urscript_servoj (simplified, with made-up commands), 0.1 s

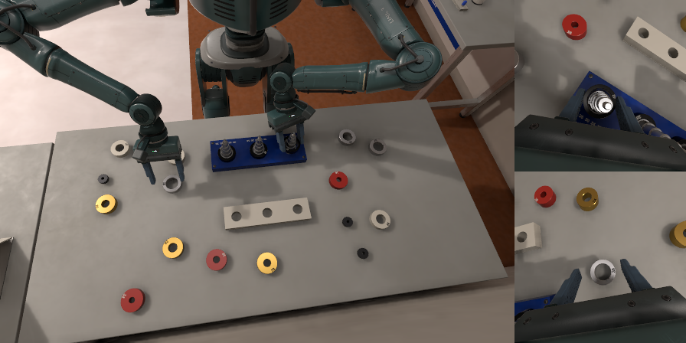R joints 86 68 -120 127 -147 55 82, 414 -273 63, 50 1 -87, 0 -100 -1, 71. L joints 81 24 -118 129 -140 92 136, 341 103 60, 47 16 -87, 34 -94 1, 54. Torso joints 464. Base. Camera 729 -79 787, -39 8 -92, 13 99 3
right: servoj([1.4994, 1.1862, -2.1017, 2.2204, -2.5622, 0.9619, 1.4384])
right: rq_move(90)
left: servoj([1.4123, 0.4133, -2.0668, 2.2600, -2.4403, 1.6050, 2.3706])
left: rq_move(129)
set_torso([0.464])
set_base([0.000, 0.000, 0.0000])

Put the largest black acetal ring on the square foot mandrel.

left: servoj([1.4010, 0.4014, -2.0681, 2.2526, -2.4463, 1.6092, 2.3772])
left: rq_move(153)
